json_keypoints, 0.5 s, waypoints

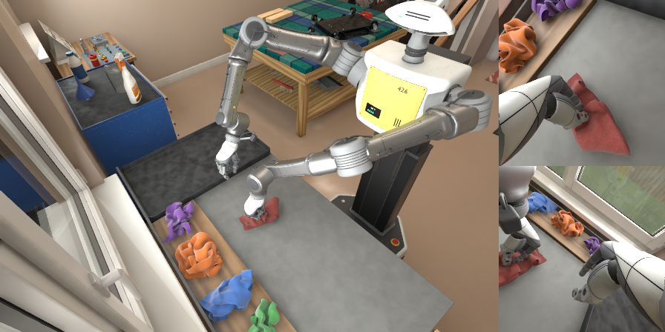R 641 -326 141, -2 9 -100, 98 18 0, 17, tips 15 28 134, 16 73 135, 7 48 81, -11 44 72. L 614 -145 32, -49 12 -86, -84 20 51, 0, tips 18 -48 134, 17 -66 135, 7 -48 70, -11 -46 62. Base. Camera 1027 449 1061, -37 -59 -72, -81 59 -7
{"right": {"points": [643.8, -337.0, 260.7, 623.2, -328.9, 141.4, 659.3, -322.5, 141.2], "thumb": [14.8, 27.7, 134.3], "index": [16.4, 73.5, 135.4], "middle": [7.0, 47.5, 80.6], "ring": [-10.9, 43.5, 71.6]}, "left": {"points": [672.9, -159.0, 135.7, 605.6, -142.5, 37.2, 622.3, -146.6, 27.1], "thumb": [18.1, -47.6, 133.6], "index": [16.7, -65.5, 135.1], "middle": [7.1, -47.9, 70.3], "ring": [-11.1, -45.6, 62.4]}, "base": [0.0, 0.0, 0.000]}

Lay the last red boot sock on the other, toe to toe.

{"right": {"points": [643.9, -337.0, 260.7, 623.1, -328.9, 141.3, 659.5, -322.5, 141.2], "thumb": [14.8, 28.1, 134.6], "index": [16.7, 73.4, 135.7], "ring": [-10.9, 43.5, 71.7]}, "left": {"points": [676.4, -160.5, 136.0, 598.3, -141.4, 44.1, 636.5, -150.6, 21.0], "thumb": [14.2, -22.0, 133.8], "index": [16.7, -78.9, 135.1], "middle": [7.1, -46.9, 79.3], "ring": [-11.1, -43.7, 70.7]}}
